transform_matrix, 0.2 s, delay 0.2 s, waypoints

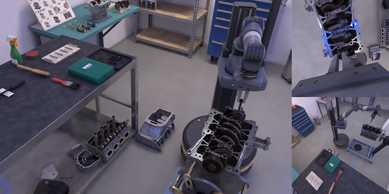R 674 -93 1126, 1 0 -100, -35 -94 0, 13. Base. Camera 1714 -376 1864, -80 -10 -60, -14 99 2
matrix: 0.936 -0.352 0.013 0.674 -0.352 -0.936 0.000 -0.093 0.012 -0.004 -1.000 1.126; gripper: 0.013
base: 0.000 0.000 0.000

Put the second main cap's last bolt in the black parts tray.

matrix: 0.791 -0.594 0.146 0.660 -0.591 -0.804 -0.066 -0.277 0.157 -0.035 -0.987 1.126; gripper: 0.000
base: 0.000 0.000 0.001
